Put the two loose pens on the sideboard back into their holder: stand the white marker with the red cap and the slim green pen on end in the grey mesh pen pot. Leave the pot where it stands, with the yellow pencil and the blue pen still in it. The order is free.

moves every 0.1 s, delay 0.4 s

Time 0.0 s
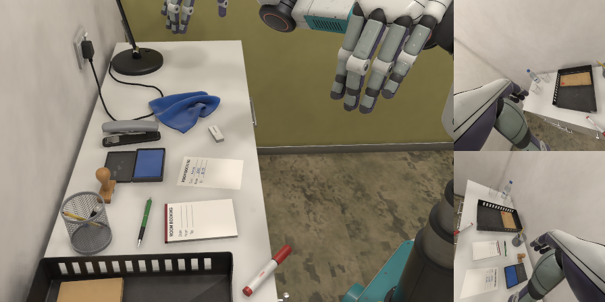C540 R488588455500600500432500427093t515490622i521603619m504605623r487605619l472601598e535603512 L539560353500600500568500574093t515510622i521397619m504395623r487394619l472398598e612555331

hold
Rm500499500
Ri498500500m500485501r500493502l500498501
Ri496500500m500461494r500464501l501481507
Ri495500500m501442477r501441485l504457503
Rm502447465r503437465l509439482
Rm502468470r505459461l509450468
Ri499500500r503483470
Rm501497493r501497490l503491483
Rm500499497r500499497l502498494
R501500499r500499497
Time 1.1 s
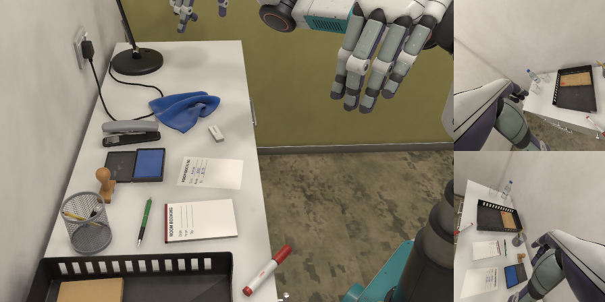C540 R488588455500600500432500427076t515490622i517603619m505558612r487560616l473573605e535603512 L539560353500600500568500574093t515510622i521397619m504395623r487394619l472398598e612555331

R502501498500499501500r500499496l501500498
R504503494500497502500t500504501i500497501
R506505491500495502500t500509502i500493502m500498496r500498496l501499497 L501499500
R508507487500493503500t500501500i500499500m501500500r500500499l500500501
R510510484499491504500t500505500i500495501m500500499r500500498l500500499
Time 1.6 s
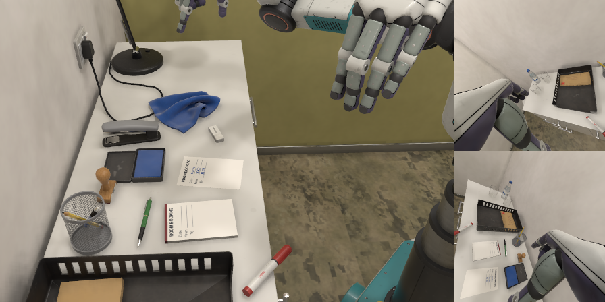C540 R488588455500600500432500427065t515490622i516603619m506537587r491532582l482533572e535603512 L539560353500600500568500574093t515510622i521397619m504395623r487394619l472398598e612555331

R512512481499490505500t500497499i500502500m500501502r500501500l500501502
R514514478499488506500t500500499i500502499
R517517474499486507500t500507501i500495501m500500499r500499499l501500500
R518520471499484508500t500500499i500501500m500500501r500499500l500500501
R518521469499484508500t500502500i500498501
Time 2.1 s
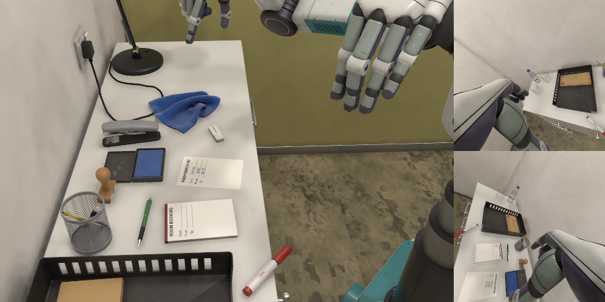C540 R492591449495600500440497420058t515494623i516599620m507536586r491531578l482532570e535606512 L539560353500600500568500574093t515510622i521397619m504395623r487394619l472398598e612555331

R518521469499484508500t500501499i499500500m500500501
R517522470499483508500t500504500i499495502r500500499
R516523471499483508500e505509500
R516524472499484508500t500504500e505508501
R516525472499484508500t500504500i500496501
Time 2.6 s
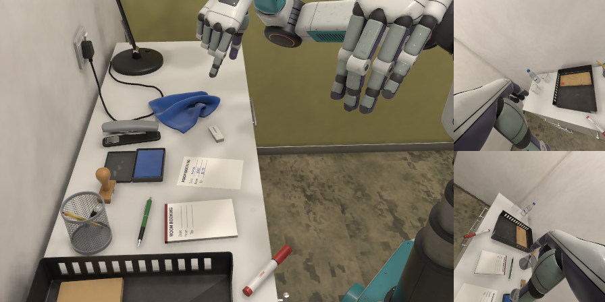C540 R499600436482598497462490408054t515498623i516598620m506536586r491531578l482532570e537614511 L539560353500600500568500574093t515510622i521397619m504395623r487394619l472398598e612555331

R515526472499483508500i500495501
R515526473499483508500t500504500i500495501
R515527474499484508500t500506500i500495501
R514528474499484508500t500503500i500495501
R512529475499483508500t500505500i500495501
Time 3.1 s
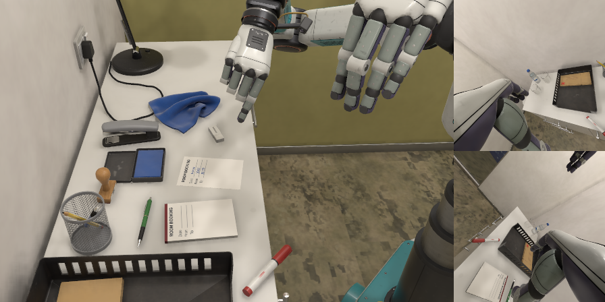C540 R507613419470595489494486401048t515502622i515594621m506536587r491531578l482532571e539618510 L539560353500600500568500574093t515510622i521397619m504395623r487394619l472398598e612555330

R511531475498483508500t500507500i500495501
R511531476498484508500t500508500i500495500
R511531478499484509500t500507500
R510532479499483509500t500505500i500497500
R507534479499483508500t500501500i500496500
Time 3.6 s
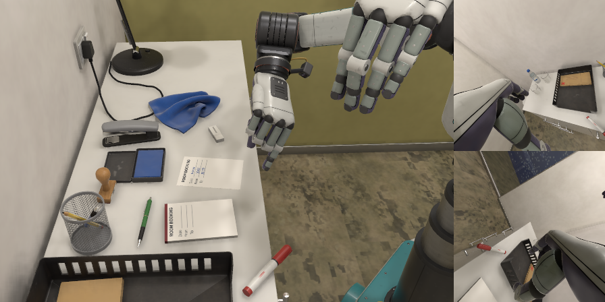C540 R515628403461589477528487405039t515508622i515586623m506536587r491531578l482532571e539619509 L539560353500600499568500574093t515510622i521397619m504395623r487394619l472398598e612555330

R506534481499484508500t501507498i501486499m500499497r500500497l501500498
R506532484499486507500t500496500i500498500m500501500r500500499l501500500
R505528488500488506500t500499500m500500501
R504524490500491505500t499498500r500500501
R503520492500495503500i499502500m500500501l500500501
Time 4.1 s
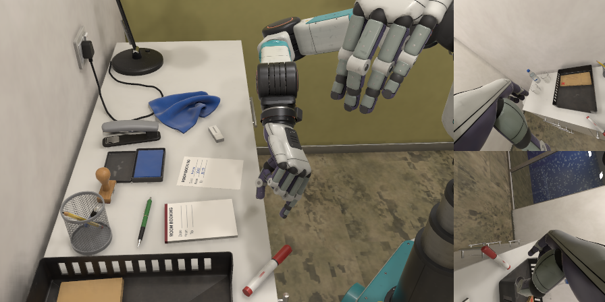C540 R520646390457582462558493419026t515517622i515580623m506536587r491531578l482532571e536623503 L539560353500600499568500574093t515510622i521397619m504395623r487394619l472398598e612555330

R502516494500498501500t500501500
R501510496
R500506498
R501503499
hold
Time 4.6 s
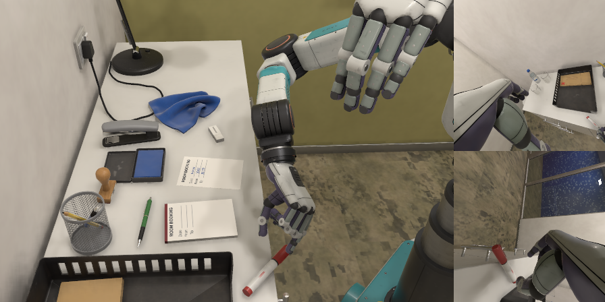C540 R523663381458577452575501434024t515518622i515577623m506536587r491531578l482532570e537631497 L539560353500600500568500574093t515510622i521397619m504395623r487394619l472398598e612555330

hold
R500500500
R500501500t500501500
R500502500i500499500
R500504501t500503500i500496500m500500499r500500499
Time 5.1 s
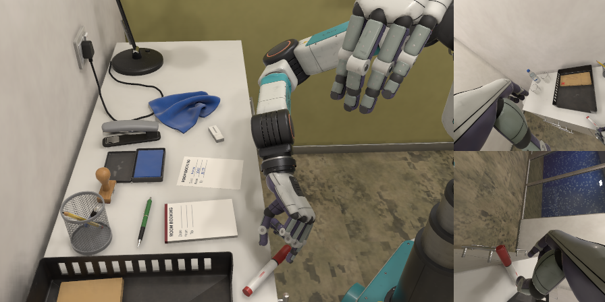C540 R523666380458577452576500435024t515518622i515577623m506536587r491531578l482532570e538634496 L539560353500600500568500574093t515510622i521397619m504395623r487394619l472398598e612555330

R499507502t500508499i501491500m500499496r500499497l501500498 L501499502
R498510502t500502500i500498500m500500499r500500499l500501500
R497512502t500505499i500495499r500500499
R498512501t500499501i500502500m500500502r500501501e506507500
R500512501i500501500
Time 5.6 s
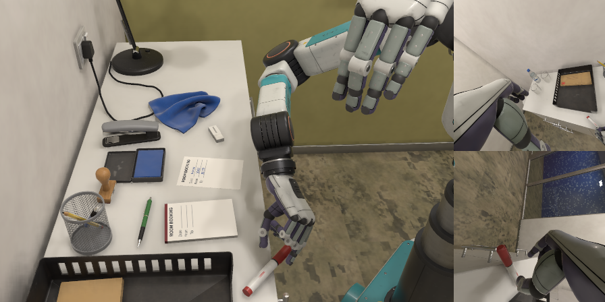C540 R523667380458577451576500435022t515519622i515576623m506536587r491531578l482532570e538634495 L539560353500600500567500574093t515510622i521397619m504395623r487394619l472398598e613555330

R501510501t500501500i500501500l501500501 L501499501
R501508498t500507498i500493499m500499497r500499497l501499498 L501500498
R500506498t500502499i500501500m500501500r500499500l501500501
Rt500505499i500497500m500500499r500499498l500500499 L501499500
Rt500497501i500504501m500501502r500500501l500500502
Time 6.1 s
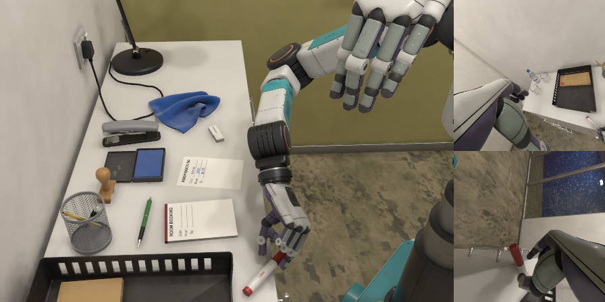C540 R522673381458577452576500434015t515523622i515571623m506536586r492531578l481533570e540636496 L539560353500600500568500573093t515510622i521397619m504395623r487394619l472398598e612555331

R500500500m500500501l500500501
hold
hold
R500500501t500501501i500496500
Rt500502500i500493499 L500500500
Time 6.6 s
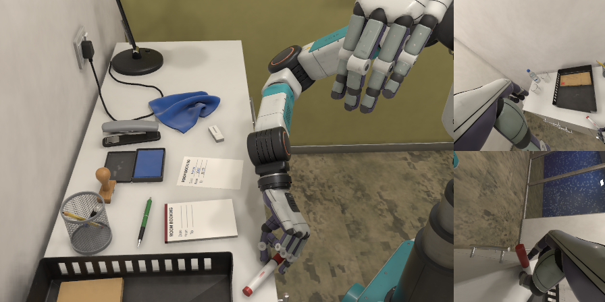C540 R522677380458577452576500435011t515527621i515569623m506536586r492531577l482532569e541638495 L539560353500600500568500574093t515510622i521397619m504395623r487394619l472398598e612555331

Rt501507499i501489499m500499498r500500498l501500499
R500501500t502512496i502485497m500498496r500499496l501499496
Rt502514496i502485497m500498496l502499496
Rt502512496i502488497m500498496r500499496l502499496
Rt501507499i500493499m500498496r500499496l502500496
Rt501504500i500497499m500498496r500499496l501499496
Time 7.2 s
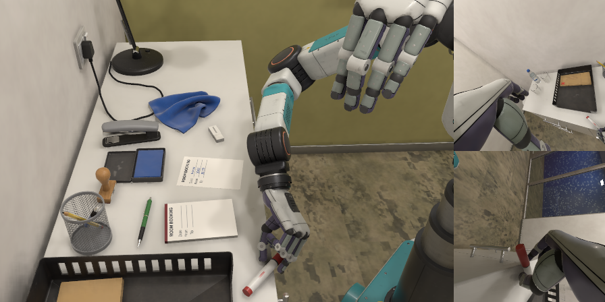C540 R522677380458577452576501435011t514526622i515567623m506536587r492531578l482532570e541638495 L539560353500600500568500574093t515510622i521397619m504395623r487394619l472398598e612555331

Rm500499496r500499496l501499496
Rm500499496r500499496l500500497
Rt502506499i501495499m500499496r500499496
Rt502507498i501494499m500499496r500499496l500501498
R500499500t502509497i501491498m500500496r500499496l500500498
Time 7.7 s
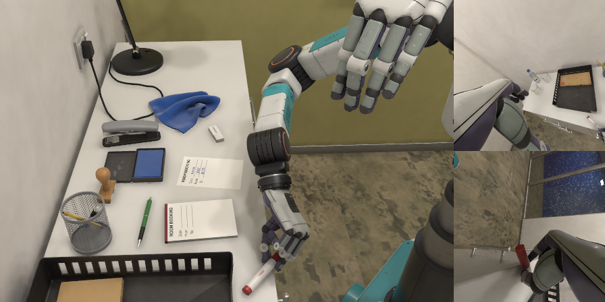C540 R522677380458577452576500435000t514532621i516559622m506533580r492530573l484531563e541638495 L539560353500600500568500574093t515510622i521397619m504395623r487394619l472398598e612555331

R500498500t502511496i501490497r500500496l500500498
R500496500t502509497i501492498m500500497
R500491500t501504499i500496499m500500497r500500497
R500486500t501503499i500497499m500500499r500501498
R500482501m500501501l501500502
R499479501t501506499i501494499r499501500
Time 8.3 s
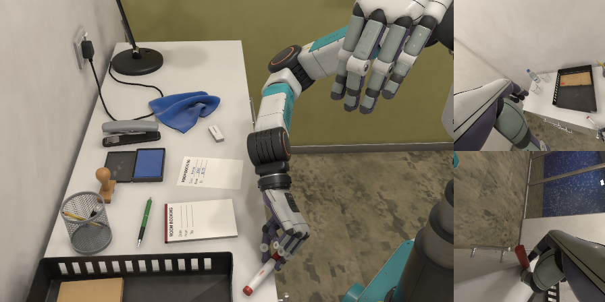C540 R522677380458577452576501435000t515532621i516559622m507532573r492528567l483531558e541638495 L539560353500600500568500574093t515510622i521397619m504395623r487394619l472398598e612555331

R499475501m500500502
R499473502
R498474502
R498478502
R498482502
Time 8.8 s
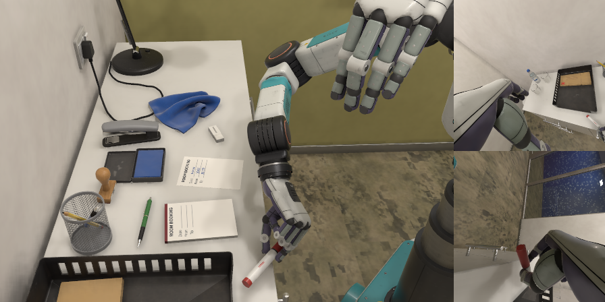C540 R522669380458577452576501435000t515532621i516560622m507533572r492529565l483531558e538634496 L539560353500600500568500574093t515510622i521397619m504395623r487394619l472398598e612555330

R498486502
R499491502
R499494501
hold
R501499501
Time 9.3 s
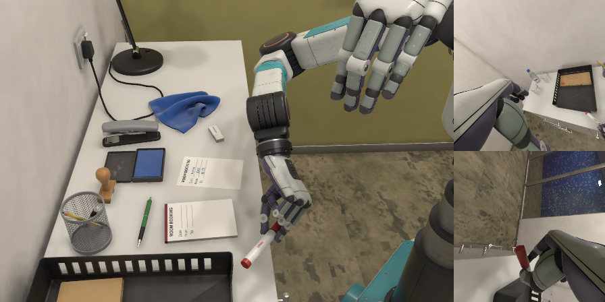C540 R520656381458577452576501435000t515532622i516559622m507532573r492529566l483531559e535628497 L539560353500600500568500574093t515510622i521397619m504395623r487394619l472398598e612555330

R502499502
L501499500
L500500498
L500500498
hold
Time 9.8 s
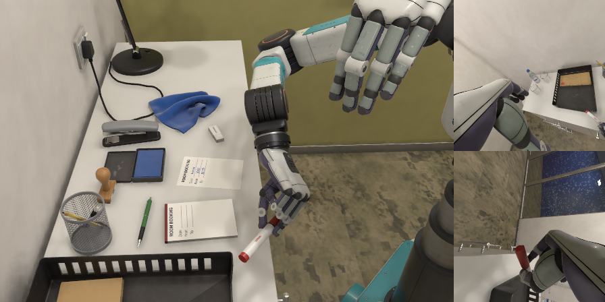C540 R520654382458577452576500434000t515532622i516559622m507532574r492529566l483531559e534627497 L539560353500600500568500573093t515510622i521397619m504395623r487394619l472398598e612555330

hold
Rt500507498l501500502
R499500502
R499499504 L500499502
R499499502 L500499501
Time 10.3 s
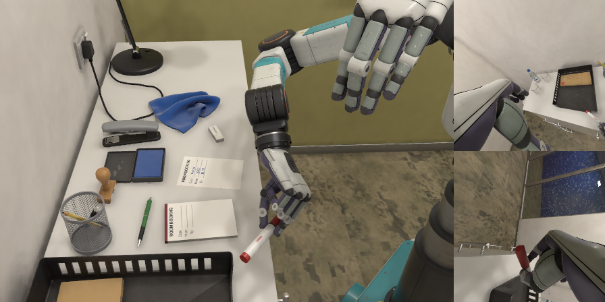C540 R520654382458577452576500435000t515532622i516559622m507532574r492529566l483531559e534627497 L539560352500600500567500574093t515510622i521397619m504395623r487394619l472398598e613555330

hold
R500500500
hold
R500499501
R500498501499501499500
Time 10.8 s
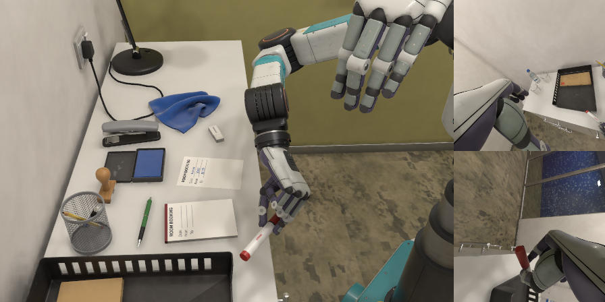C540 R520654383458577452576500435000t514532622i516559622m507532574r492529567l483530559e534627498 L539560353500600499568500574093t515510622i521397619m504395623r487394619l472398598e612555331

R499496502499502498500
R497495503499503497500
R494493504499505495500
R492491506498507494500
R491489507498508493500e503497507
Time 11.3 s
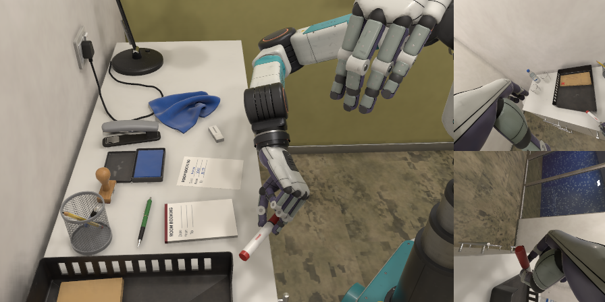C540 R519653383458577451575500434000t514532622i516559622m507532574r492529567l483530559e534626498 L539560353500600500568500574093t515510622i521397619m504395623r487394619l472398598e612555331

R489488508497509491500
R486488509497510489500
R484488510497511489500
R483487510497512489500
R483488509497512489500
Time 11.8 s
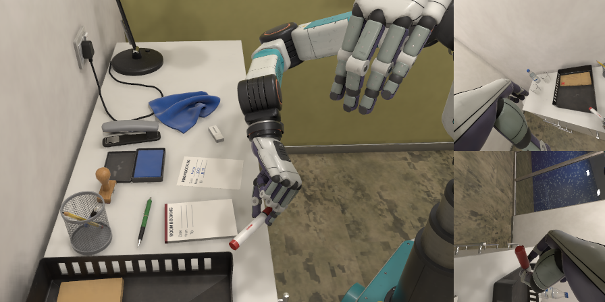C540 R517650385460579453569492428000t514532622i516559622m507532574r492529567l483530559e535624501 L539560353500600500568500574093t515510622i521397619m504395623r487394619l472398598e612555330

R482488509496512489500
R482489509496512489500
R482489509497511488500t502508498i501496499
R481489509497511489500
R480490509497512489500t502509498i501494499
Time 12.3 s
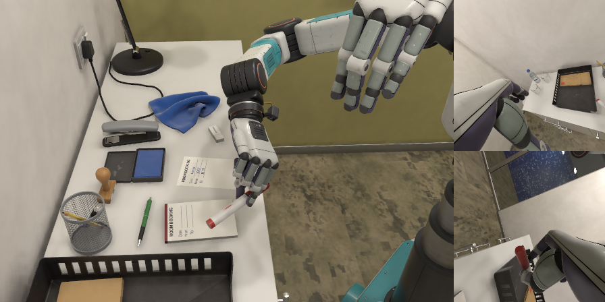C540 R509643390468584456549475417000t514532622i516559622m507532574r492529567l483530559e537622505 L539560353500600500568500574093t515510622i521397619m504395623r487394619l472398598e612555330

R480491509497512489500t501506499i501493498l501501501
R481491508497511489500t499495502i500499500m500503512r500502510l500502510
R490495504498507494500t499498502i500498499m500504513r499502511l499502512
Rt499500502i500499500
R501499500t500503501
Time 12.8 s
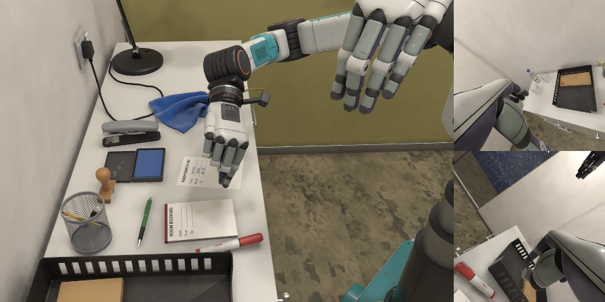C540 R498637396478587456519460411000t516539620i517555621m507532574r492529567l483530559e539623507 L539560353500600500568500574093t515510622i521397619m504395623r487394619l472398598e612555330

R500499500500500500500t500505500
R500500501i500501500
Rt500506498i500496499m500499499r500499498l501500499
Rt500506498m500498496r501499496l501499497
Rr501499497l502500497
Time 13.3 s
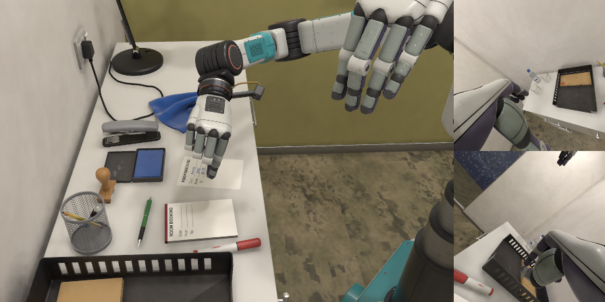C540 R493635398481588455506456411000t515538622i517552620m507536586r491531578l481532570e539623507 L539560353500600500568500574093t515510622i521397619m504395623r487394619l472398598e612555331

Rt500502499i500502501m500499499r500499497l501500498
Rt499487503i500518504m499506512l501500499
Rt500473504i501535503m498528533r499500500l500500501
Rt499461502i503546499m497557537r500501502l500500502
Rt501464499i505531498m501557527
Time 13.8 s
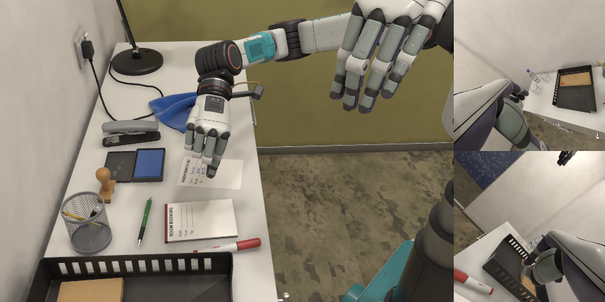C540 R493635398482588455506455411000t515540622i517551620m506536585r492531576l482531568e539623507 L539560353500600500568500573093t515510622i521397619m504395623r487394619l472398598e612555331

Rt500473496i505516497m502543508r500501502l500501502
Ri504509498m502521500l500501502
Rt500492497m501510498l500501502
Rt500500499i501502500m500502500
R501500499
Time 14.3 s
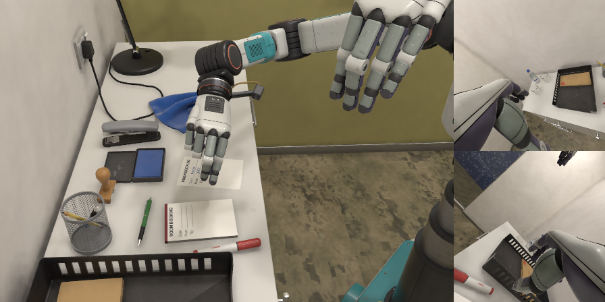C540 R493635398482588455506456411055t515511626i519590622m504572620r491531577l482531568e539623507 L539560353500600500568500573093t515510622i521397619m504395623r487394619l472398598e612555331

R502501499501500500500t500501500i500499500
R504503499502499500500t500503500i500497501m500497500
R505504498503498500500t500504501i500498501m500499500r500500499
R506506497504498501500t499500500i500499500m500501500
R508508497506498501500t500502500i500498501m500498500
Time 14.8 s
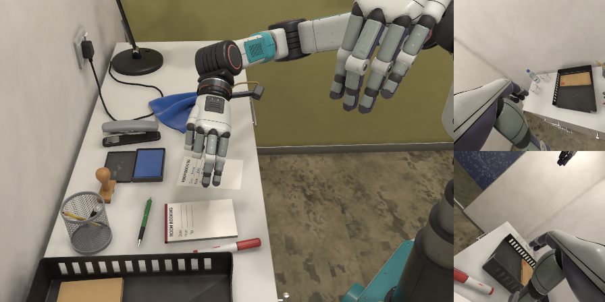C540 R493635398482588455506455411093t515492622i524602620m506603623r491532578l482532570e539623507 L539560353500600500568500574093t515510622i521397619m504395623r487394619l472398598e612555331

R510510497507498500500t500503499i500495501m500496499
R511512496507497501500
R512513495507497501500t500504500m500496500
R511513496508497501500t500505500m500494500
R510513496508497501500t500505500i500496501m500494500
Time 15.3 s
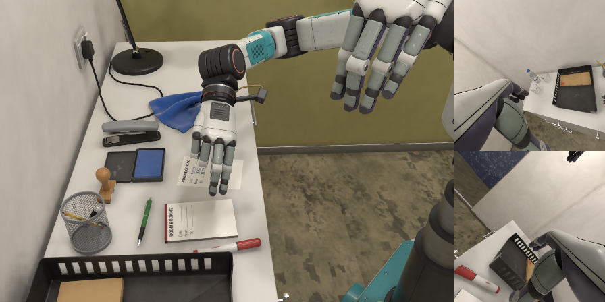C540 R495638397482590460508461408092t515494623i524600620m506602623r491532578l482532570e537620507 L539560353500600500568500574093t515510622i521397619m504395623r487394619l472398598e612555330

R510513496507497500500t500504500i500494501m500495500
R509514496507497500500t500504500i500493501m500494500
R509515496508497501500t500504500i500495501m500494500
R509515496508497501500t500504500i500495500
R508514497507497500500t500504500i500496500m500495500
